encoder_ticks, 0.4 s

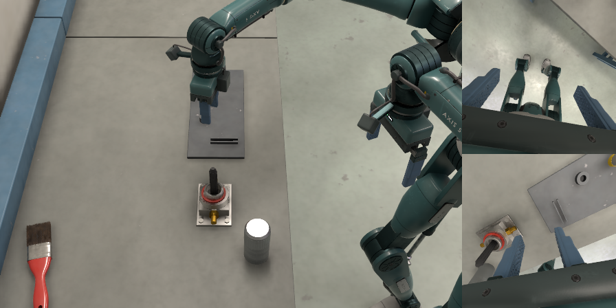R joints 100 43 -103 66 -80 88 -120, 570 -331 166, -1 1 -100, -62 -78 0, 46. L joints 118 25 -88 104 118 -97 81, 368 49 323, 0 0 -100, 0 -100 0, 110. Torso joints 433. Camera 923 644 1191, -25 -61 -75, -92 38 0
3184,2541,879,2805,1132,3046,688,46,3388,2327,1052,3226,3392,942,2974,110,433

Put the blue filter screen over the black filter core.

3184,2676,880,2818,1110,3051,628,46,3388,2327,1052,3226,3391,942,2974,110,433
